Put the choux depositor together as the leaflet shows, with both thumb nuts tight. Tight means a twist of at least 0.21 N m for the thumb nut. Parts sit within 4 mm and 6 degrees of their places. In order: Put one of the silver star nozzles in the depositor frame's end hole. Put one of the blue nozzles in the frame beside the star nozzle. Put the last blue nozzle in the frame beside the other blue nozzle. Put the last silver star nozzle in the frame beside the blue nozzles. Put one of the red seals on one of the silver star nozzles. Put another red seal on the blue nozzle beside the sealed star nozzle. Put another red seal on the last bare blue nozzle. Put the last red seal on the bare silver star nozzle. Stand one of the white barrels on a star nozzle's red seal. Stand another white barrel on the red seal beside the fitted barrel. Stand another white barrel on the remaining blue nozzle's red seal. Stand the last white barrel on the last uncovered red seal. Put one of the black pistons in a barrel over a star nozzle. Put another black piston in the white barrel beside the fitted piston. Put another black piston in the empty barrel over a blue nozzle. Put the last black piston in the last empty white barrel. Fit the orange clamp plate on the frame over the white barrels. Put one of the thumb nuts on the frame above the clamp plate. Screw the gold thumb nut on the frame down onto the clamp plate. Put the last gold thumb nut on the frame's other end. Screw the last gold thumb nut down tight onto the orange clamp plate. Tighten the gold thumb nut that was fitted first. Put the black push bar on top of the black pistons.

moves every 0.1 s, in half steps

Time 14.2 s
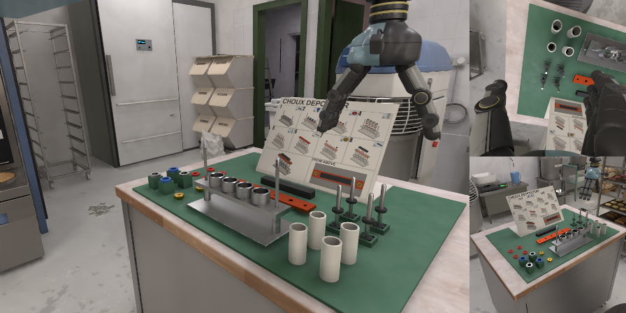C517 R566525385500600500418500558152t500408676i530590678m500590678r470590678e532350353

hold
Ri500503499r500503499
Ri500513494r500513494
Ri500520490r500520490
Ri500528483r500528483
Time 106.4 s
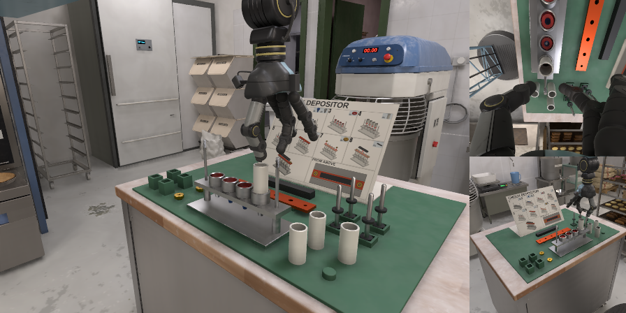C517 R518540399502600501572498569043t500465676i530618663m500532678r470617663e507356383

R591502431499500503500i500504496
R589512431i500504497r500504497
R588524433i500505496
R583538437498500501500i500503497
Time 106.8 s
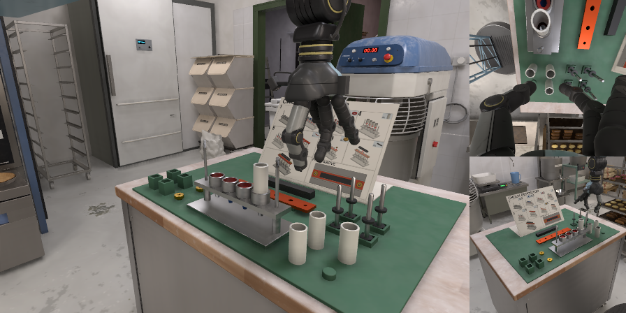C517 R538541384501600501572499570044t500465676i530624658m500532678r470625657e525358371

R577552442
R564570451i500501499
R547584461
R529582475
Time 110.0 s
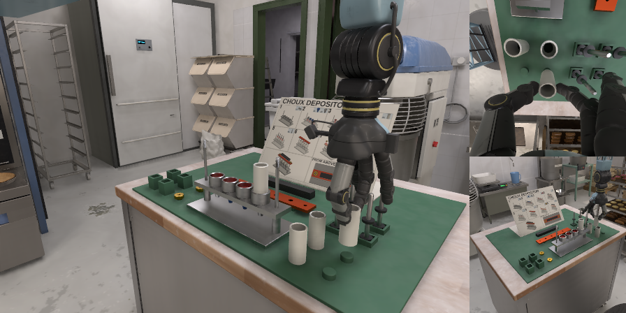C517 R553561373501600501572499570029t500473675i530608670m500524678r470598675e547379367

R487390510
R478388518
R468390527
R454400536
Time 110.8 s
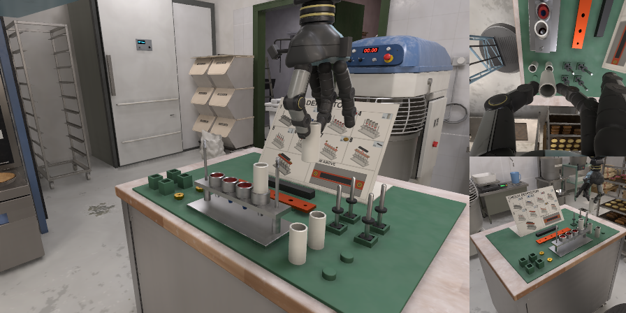C517 R534524388501600501572499569029t500473675i530608670m500524678r470595676e513344366

R412476574
R409492573
R410506575
R414524570
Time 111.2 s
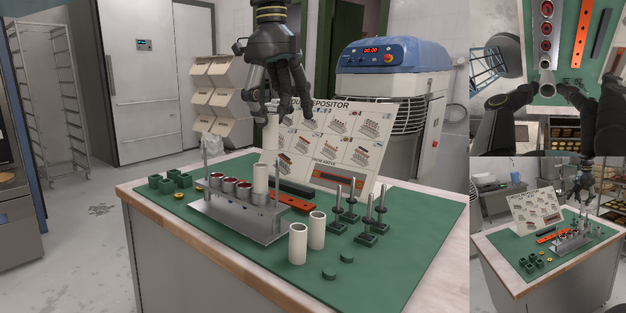C517 R516523403501600500572499569029t500473675i530608670m500524678r470595676e495343375

R421544566
R437566551
R458588535
R480590517
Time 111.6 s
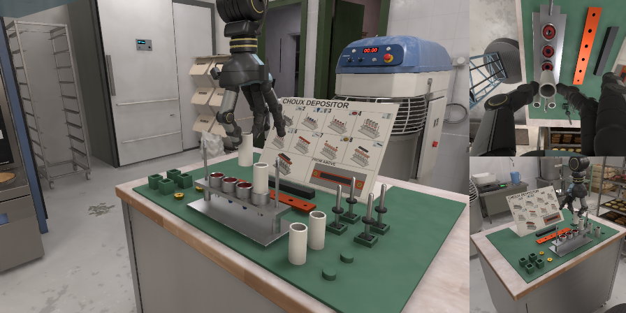C517 R504538412501600499572500569029t500473675i530608670m500524678r470595676e488354389

R494574506
R500544500
R501520497503500501500
R499504498
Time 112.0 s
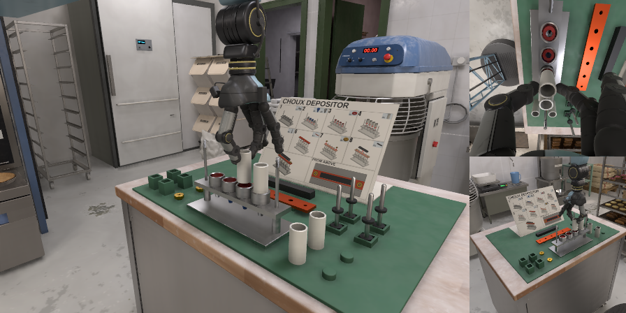C517 R504546413501600500572500569029t500473675i530608670m500524678r470595676e493363395

hold
hold
R502504499
R502510499
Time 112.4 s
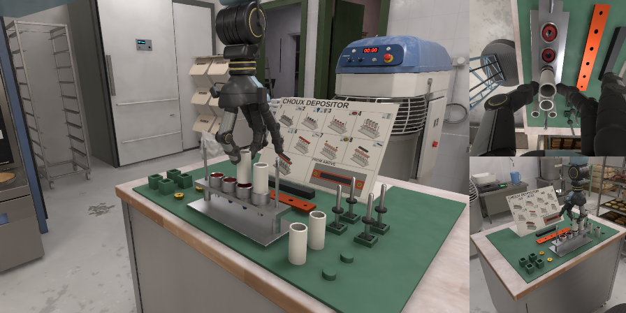C517 R504546413500600500572499569029t500473675i530608670m500524678r470595676e494363395

R502516499
R500518500
R499520498
R499520498
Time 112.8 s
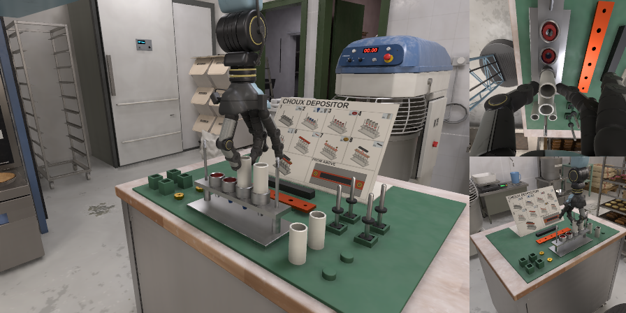C517 R504550413500600500572499569029t500473675i530608670m500524678r470595676e495366397

hold
R500504500
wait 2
R500500500t500510497m500484495
Rt500504499m500494499
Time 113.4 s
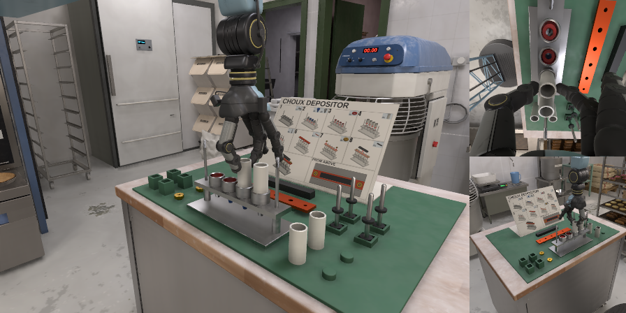C517 R504551413500600501572499569029t500473675i530608670m500525678r470595676e496367397

Rt500499500m500501500
R500498500
Rt500499500
R500494500
R500476500t500498500m500501500
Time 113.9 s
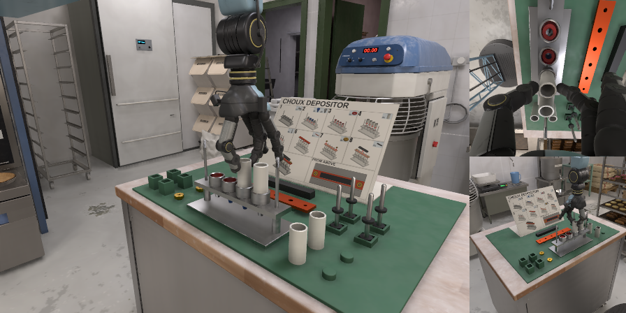C517 R504551413500600500572499569033t500471676i530608670m500527678r470595676e496367397

R502452499t500494500i500503498m500505500r500505497
R513438490500496500500t500493500i500509494m500507500r500517491
R527438479500490500500t500496500i500508494m500505500r500519489
R545454467500478500500m500502500r500518488
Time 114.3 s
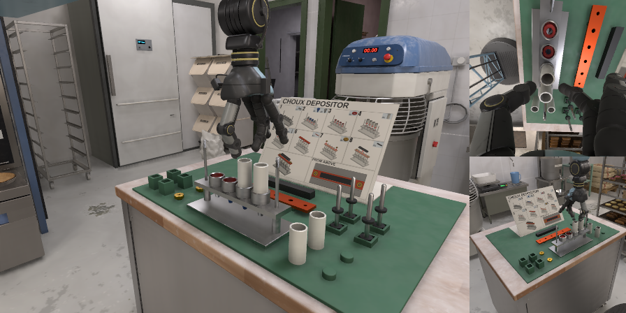C517 R506540411501600501570499572044t500465676i530613666m500532678r470609669e494357390

R556470461500468500500i500505496r500512491
R558486457499462498500i500505496r500510492
R553494460497462499500r500507494
R548500463498462501500i500505496
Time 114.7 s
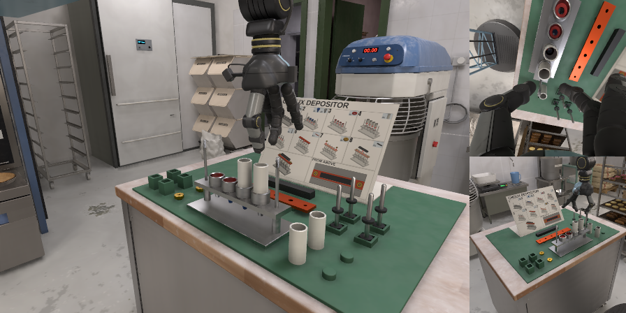C517 R516536404501600501553498585045t500465676i530616665m500533678r470622660e503353382

R547502466500462500500i500505496
R549508465500462500500i500505496
R549512465500462500500i500505495
R549520465500462500500i500504496
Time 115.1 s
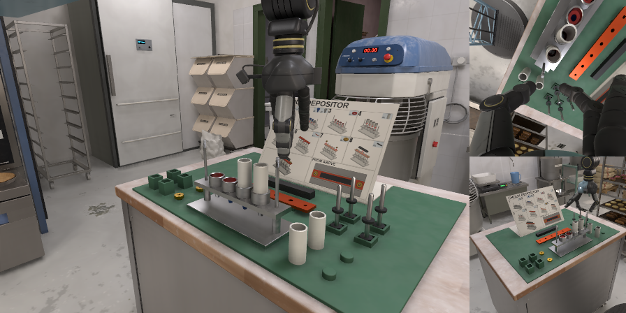C517 R527537396500600501525499597045t500465676i530621660m500533678r470624657e514354376

R552530463500462500500i500504496
R555550459500466500500i500503497
R553570460500470500500
R541590467500478500500
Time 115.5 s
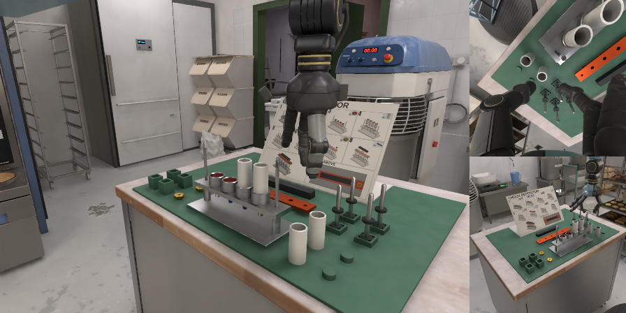C517 R537547388500600501500499600045t500465676i530619662m500533678r470624657e528363373

R528596480500486500500i500503497
R514582489i500503497
R504558495i500503497
R501528497501500497500i500503497
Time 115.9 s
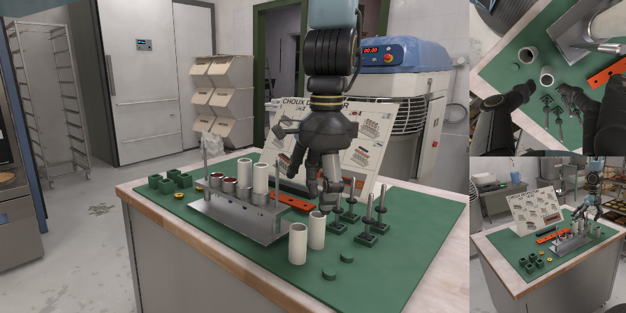C517 R541562385499600501493499600045t500465676i530617663m500533678r470624657e537379378

R499510498
Ri500505496
Ri500506495
hold
